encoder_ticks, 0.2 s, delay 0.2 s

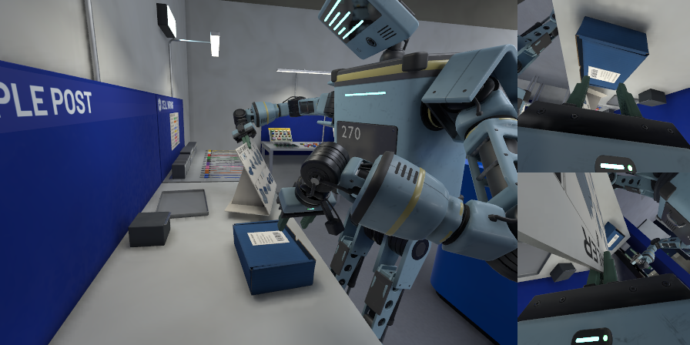R joints 109 93 -114 84 142 -89 114, 308 -499 278, 1 79 -62, -78 39 49, 3. L joints 42 44 -40 112 82 -83 135, 385 149 192, -3 -57 -82, 100 -6 0, 50. Torso joints 519. Base. Camera 650 646 460, -32 -91 -25, -95 32 3
3286,3109,753,3005,3661,1035,3342,3,2528,2543,1594,3325,2985,1109,3584,50,519,0,0,2048

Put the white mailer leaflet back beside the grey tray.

3227,2924,746,2933,3699,1015,3249,0,2527,2544,1594,3326,2984,1109,3585,50,519,0,0,2048
